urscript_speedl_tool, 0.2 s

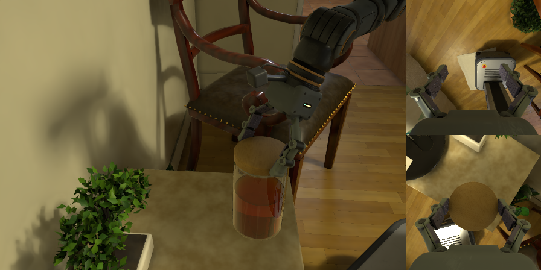R 87 360 485, -44 88 -18, -39 0 92, 98. L 392 357 57, 0 100 0, -62 0 78, 106. Camera 1067, -2 54 84, 100 3 0

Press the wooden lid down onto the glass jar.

speedl(in_tool([0.006, -0.001, -0.012, 0.00, 0.00, 0.00]), a=5) # right
rq_move(48) # right
speedl(in_tool([0.000, 0.000, 0.000, 0.00, 0.00, 0.00]), a=5) # left
rq_move(0) # left
